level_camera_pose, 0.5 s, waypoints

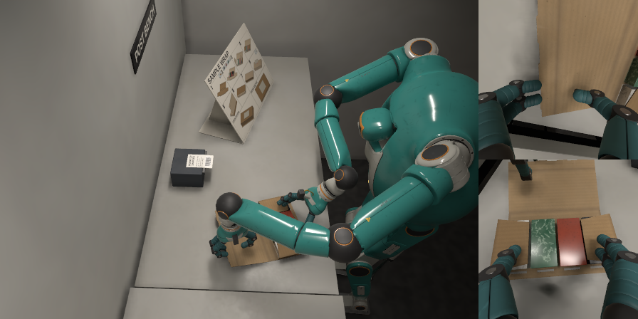R 173 1099 731, -63 77 -12, -24 -5 97, 118, tips 0 -68 146, 12 67 147, -12 67 147. L -2 1110 629, 6 100 2, 96 -6 26, 43, tips 0 29 130, 12 -31 132, -12 -31 132. Base. Camera 1141, 1 74 67, 100 -1 0
R543775433437577488476495597118t500500500i500500500m500500500 L499777407506600502596494526043t500500500i500500500m500500500 B500500500

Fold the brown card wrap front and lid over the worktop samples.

R543775433437577489476495597117t500501500m500498501 L508764410507600502596493526029t500500499i500505497m500506498
